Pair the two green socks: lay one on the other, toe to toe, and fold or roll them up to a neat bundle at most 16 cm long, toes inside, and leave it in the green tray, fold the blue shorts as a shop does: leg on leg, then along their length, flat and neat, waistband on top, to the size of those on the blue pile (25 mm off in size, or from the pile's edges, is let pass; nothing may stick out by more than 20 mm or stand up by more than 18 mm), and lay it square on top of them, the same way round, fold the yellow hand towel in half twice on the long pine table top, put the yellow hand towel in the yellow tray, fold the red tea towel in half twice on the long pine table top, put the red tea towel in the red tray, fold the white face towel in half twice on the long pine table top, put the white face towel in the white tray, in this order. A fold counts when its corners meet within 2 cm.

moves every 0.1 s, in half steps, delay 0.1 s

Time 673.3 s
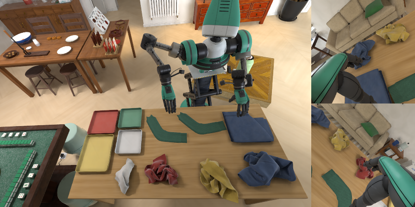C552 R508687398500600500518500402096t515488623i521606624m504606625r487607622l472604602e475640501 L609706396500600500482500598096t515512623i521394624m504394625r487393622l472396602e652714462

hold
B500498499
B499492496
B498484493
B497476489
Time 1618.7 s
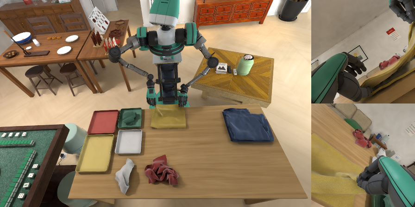C552 R475747445501597474502474403000t516545624i522548625m504552627r487547622l472549610e404667512 L530765450480547414510588546040t515480624i521426626m504425625r488426622l473424610e606715526

L505498502
L507498502
L510500503
L510500503
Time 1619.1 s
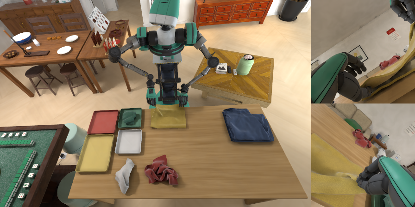C552 R475747445501597474502474403000t516545624i522548625m504552627r487547622l472549610e404667512 L531765450480547414510588546040t515480624i521426626m504425625r488426622l473424610e607714527

L510498503
L510498503
hold
L503500503
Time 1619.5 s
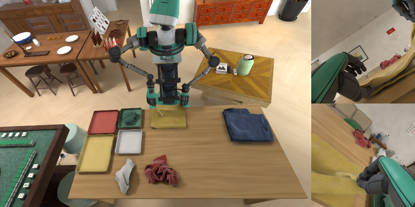C552 R475747445501597474502474403000t516545624i522548625m504552627r487547622l472549610e404667512 L533765451480547414510588546040t515480624i521426626m504425625r488426622l473424610e609713527

hold
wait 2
Lt500497500i500504500m500503500r500504500l500501500
Lt500494500i500506500m500505500r500506500l500503500
Li500506500m500505500
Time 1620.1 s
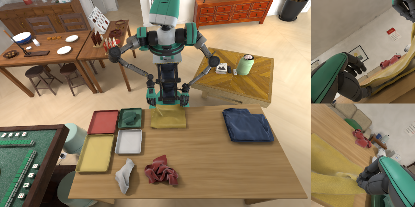C552 R475747445501597474502474403000t516545624i522548625m504552627r487547622l472549610e404667512 L533765451480547414510588546039t515480624i521427626m504426625r488426622l473424610e609713528

Lt500495500i500506500m500505500r500506500l500503500
Lt500496500i500506500m500505500r500506500l500504500
Lt500496500i500506500m500505500r500506500l500504500
Lt500496500i500507500m500505500r500506499l500504500
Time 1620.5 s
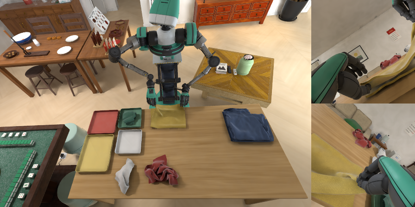C552 R475747445501597474502474403000t516545624i522548625m504552627r487547622l472549610e404667512 L533765451480547414510588546025t515474624i521434626m504432625r488434622l473427610e609713528

Lt500496500i500507500m500505500r500506499l500505500
Lt500496500i500507500m500505500r500506500l500505500
Lt500496500i500507500m500505500l500505500
Lt499496500i500507499m500505500r500504500l500506500
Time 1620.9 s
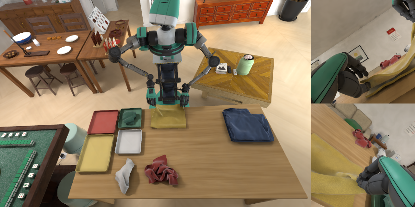C552 R475747445501597474502474403000t516545624i522548625m504552627r487547622l472549610e404667512 L533765451480547414510588546014t516469624i521443626m504439626r488441621l473433610e609713528

L500500500t499496500i500507499m500505500r500505500l500506500
Lt500495500i500507499m500506500r500505500l500506500
Lt500495500m500506500r500505500l500506500
Lt500493500m500506500r500505500l500506500
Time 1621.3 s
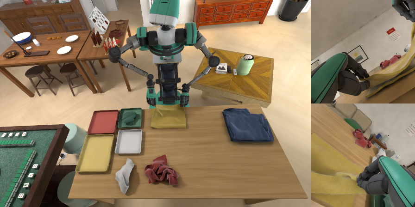C552 R475747445501597474502474403000t516545624i522548625m504552627r487547622l472549610e404667512 L533765451480547414510588546004t515466625i522449626m504445626r488447622l472440610e609713528

L501500502t500497499i499503499m500506499r500505500l500506500
L501502504t500494499i499504499m500502499l500507499
L500502506t501485496i499508497m500504498
L500504506t502477493i498512495m500505497
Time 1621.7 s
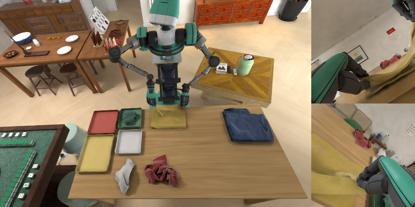C552 R475747445501597474502474403000t516545624i522548625m504552627r487547622l472549610e404667512 L533765451480547414510588546002t515467626i521450626m504449626r488452622l472448610e609713528

L501504504t503474490i498515494m500507496
L501504504
L500502506
L500502506i495513494
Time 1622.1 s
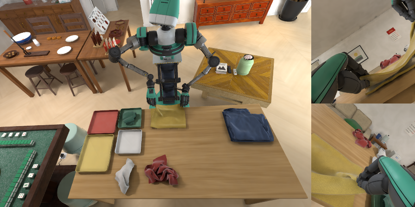C552 R475747445501597474502474403000t516545624i522548625m504552627r487547622l472549610e404667512 L534766452480547414510588546000t516464626i525450626m503448626r488453622l472451609e609714528

L501502504
L501502504
L501502504
hold
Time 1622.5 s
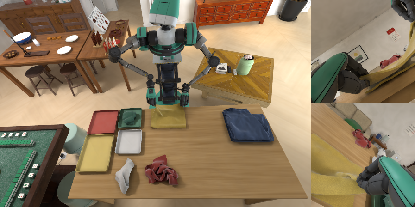C552 R475747445501597474502474403000t516545624i522548625m504552627r487547622l472549610e404667512 L534766453480547414510588546000t515464625i523449626m503449626r488453622l472451609e609714529

L501500502
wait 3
L500500500
hold
hold
R499502503
R497506503501502502500
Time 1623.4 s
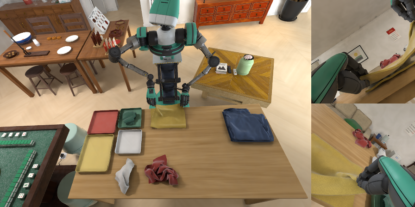C552 R475747445501597474502474403000t516545624i522548625m504552627r487547622l472549610e404667512 L534767454480547414510588546000t515464625i523449626m503449626r488453622l472451609e609714529

R494512507501504502500e505502496
R493518509500506500500e505506496
R492526512500508500500e503512497
R492530512502510499500e505516496
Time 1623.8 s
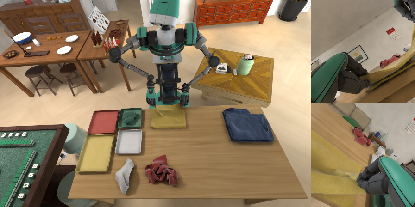C552 R474750447500597475498475403000t516545624i522548625m504552627r487547622l472549610e405667511 L534767454480547414510588546000t515464625i523449626m503449626r488453622l472451609e609714529

R491532510502510499500e505518496
R492532512502508499500
R492536512503508501500e500528500
R490534508503508501500e500536504
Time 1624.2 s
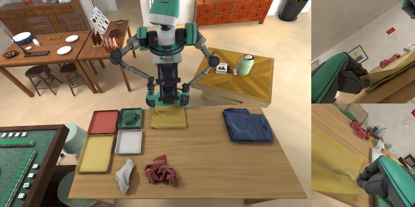C552 R472757449498597476492476403000t516545624i522548625m504552627r487547622l472549610e406671510 L534767454480547414510588546000t515464625i523449626m503449626r488453622l472451609e609714529

R490534508502508499500
R492532507502506499500
R494530507502504499500
R495526504502504499500
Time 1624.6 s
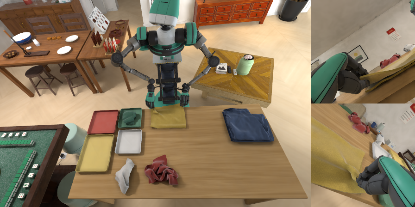C552 R470764451497598478487478403000t516545624i522548625m504552627r487547622l472549610e406677511 L534767454480547414510588546000t515464625i523449626m503449626r488453622l472451609e609714529

R496518501
R496510501503502501500
R498504501
hold
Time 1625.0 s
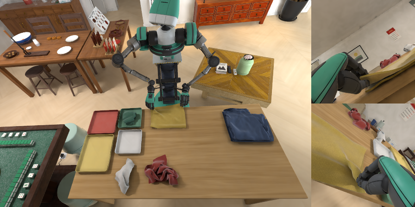C552 R469768451497598480485479403000t516545624i522548625m504552627r487547622l472549610e407680511 L534767454480547414510588546000t515464625i523449626m503449626r488453622l472451609e609714529

hold
Rt502520491i498491496
Rt501510495i499498498m500497497r499507501l499506501
Rt500490500i499513501m500513500r499516501l498515501
Rt499476501i500522501m500519499r500524500l499523501
Rt498472501i499523500m501518498r500518500l501522499
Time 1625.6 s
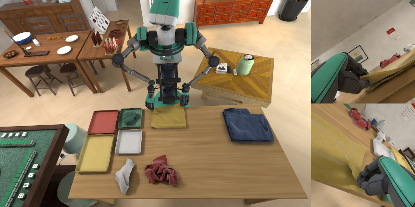C552 R469768451497598480485479403000t516543623i522554625m504558627r486557623l470558611e407680511 L534767454480547414510588546000t515464625i523449626m503449626r488453622l472451609e609714529

Ri498521499m501514498r501509499l502513499
Rt500492500i498515499r501507499l502507498
Ri498511499m500504499
Rt500501500i499506500
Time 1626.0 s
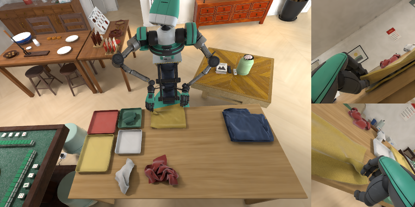C552 R469768451497598480485479403044t515518624i520578624m504576625r487572622l472576609e407680511 L534767454480547414510588546000t515464625i523449626m503449626r488453622l472451609e609714529

R498498501i501497501m500499500
Ri501493501m500498501
R500496500i501493501
R500496500
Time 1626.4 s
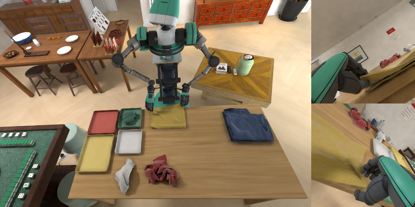C552 R469768451497598480485479403042t515519624i521577625m504575625r488575621l473577609e407680511 L534767454480547414510588546000t515464625i523449626m503449626r488453622l472451609e609714529

hold
R498498501
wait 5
R501494502497500499500
R501488504496498500500
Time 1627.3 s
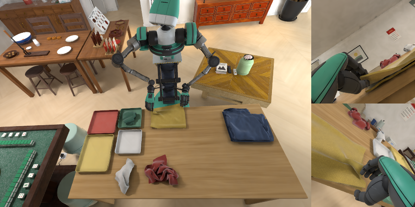C552 R469767451497598480485479403040t515519624i521574625m504575625r488575621l473577609e406679511 L534767454480547414510588546000t515464625i523449626m503449626r488453622l472451609e609714529

R500476506492496501500
R500468511488494502500e486486509
R500468517484492502500e485490512 L500496500
R503474520479490501500 L500494500
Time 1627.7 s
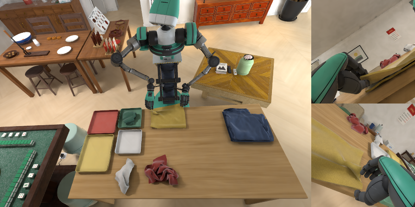C552 R469763453497596474488474404040t515519624i521574625m504575625r488575621l473577609e404678512 L534767453480547414510588546000t515464625i523449626m503449626r488453622l472451609e609714529

R507488525475488503500e484522519 L499488498502500499500
R511498530473488502500e486538520 L498480494506498498500
R517504534470488500500e496542517 L497472493509498497500
R521504535470488500500e501544515 L496466489512498498500
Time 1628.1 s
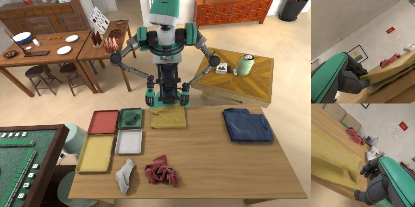C552 R471759457498591458496458410040t515519624i521574625m504575625r488575621l473577609e401681516 L534765453481549415510587548000t515464625i523449626m503449626r488453622l472451609e610713529

R529502532470488499500e507546512 L495464487514496497500
R531506527470488499500e512546504 L496470489514496497500
R532506518471490498500 L496468489512496498500
R534508511476490498500e522540496 L497474491512498498500
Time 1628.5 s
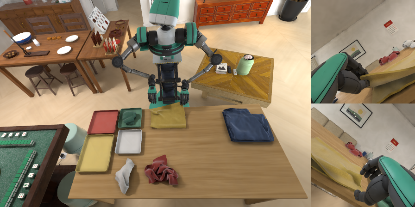C552 R476759463503579439503439421040t515519624i521574625m504575625r488575621l473577609e402690518 L533758451484557419511582556000t515464625i523449626m503449626r488453622l472451609e613709528

R537510503476490498500e526546501 L494476489512498498500
R541514502478492498500 L494478489512496498500
R545518500477492496500 L494478489510496498500
R547518500480492497500 L495480491510498498500
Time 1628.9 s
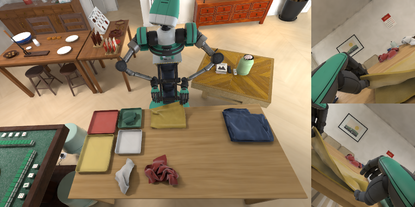C552 R484761464508567426507426434040t515519624i521574625m504575625r488575621l473577609e408700517 L532753449487564425511576564000t515464625i523449626m503449626r488453622l472451609e614706527

R545516500482492498500 L495482491508498499500
R544512498486494497500 L493486494508500499500
R542508497489494498500e543522488 L493486494506500500500
R542508497490496497500e540518487 L496488495506500500500
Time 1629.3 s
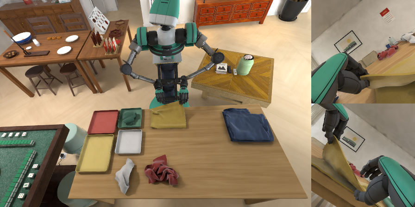C552 R494764463513556418509417445040t515519624i521574625m504575625r488575621l473577609e417707515 L531750447489569429511572569000t515464625i523449626m503449626r488453622l472451609e614705525

R538504499491496499500 L496490495
R532504499 L499494496502500499500
R521502499497498499500
R511502500 L500498500
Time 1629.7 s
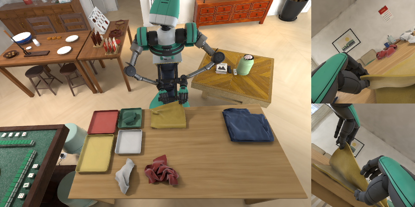C552 R502765462516551415510414450040t515519624i521574625m504575625r488575621l473577609e424711513 L530748446489572431511570571000t515464625i523449626m503449626r488453622l472451609e614704524

R504500500 L500498500
hold
hold
hold
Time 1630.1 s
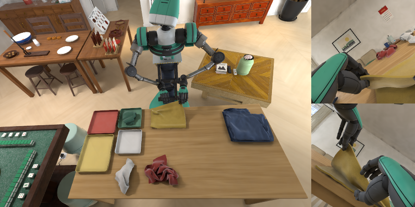C552 R504765462517550415509414451040t515519624i521574625m504575625r488575621l473577609e426711513 L530748446489572431511570571000t515464625i523450626m503449625r488453622l472451609e615703524

R497498499
R493498498
R488498496
R482500496
R476500494
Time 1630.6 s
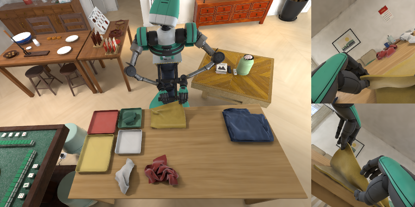C552 R502765462517550415509414451040t515519624i521574625m504575625r488575621l473577609e425711513 L530748446489571431511570571000t515464625i523450626m503449625r488453622l472451609e615703524

R475500490
R477500489
R477500489
R481500488e492488496
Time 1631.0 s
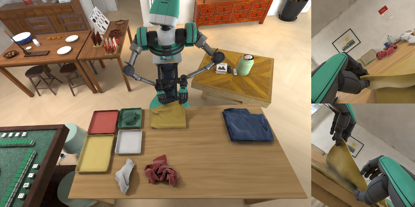C552 R497765460517550415509414451040t515519624i521574625m504575625r488575621l473577609e421709514 L530748446489571431511570571000t515464625i523450626m503449625r488453622l472451609e615703524

R486500484
R490498480 L498500501502500499500
R491500476
R493500470 L500498500
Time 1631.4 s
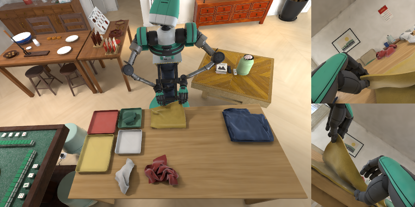C552 R494765456517550415509414451040t515519624i521574625m504575625r488575621l473577609e420707514 L530748446489572431511569571000t515464625i523450626m503449625r488453622l472451609e614703524

R495498470
R494498472
R492498478
R486500484
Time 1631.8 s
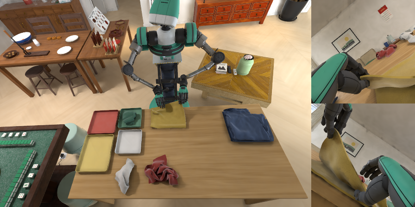C552 R493765450517550415509414451040t515519624i521574625m504575625r488575621l473577609e420706513 L530748446489572432511569571000t515464625i523450626m503449625r488453622l472451609e614703524

R481500488498500501500
R478498491e493490498
R476498492
R474500493497500499500
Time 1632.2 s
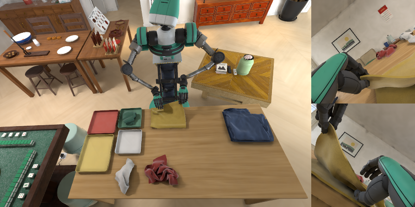C552 R489765447517550415510413451040t515519624i521574625m504575625r488575621l473577609e418705513 L530747446489572431511569571000t515464625i523450626m503449625r488453622l472451609e614703524

R472502493
R472500493
R474498495
R475500496
